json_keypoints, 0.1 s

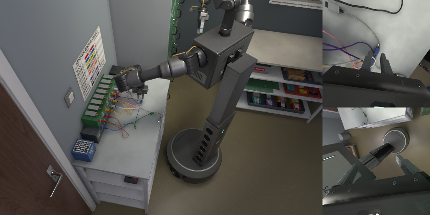R 317 -141 480, -34 44 -83, 59 -59 -55, 110. L 406 337 60, 5 -6 -100, -76 -65 0, 24. Base. Camera -506 1051 1348, 44 -46 -77, -68 -73 5
{"right": {"points": [358.1, -192.8, 579.7, 278.7, -102.1, 515.7, 355.2, -178.9, 444.0]}, "left": {"points": [400.6, 344.1, 179.2, 389.7, 323.2, 59.5, 422.9, 351.7, 59.5]}, "base": [0.0, 0.0, 0.000]}

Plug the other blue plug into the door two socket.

{"right": {"points": [358.1, -192.4, 579.7, 278.7, -101.8, 515.7, 355.2, -178.6, 444.0]}, "left": {"points": [401.2, 345.4, 161.0, 389.5, 324.8, 41.4, 423.7, 352.2, 41.4]}, "base": [-0.1, 0.0, 0.000]}
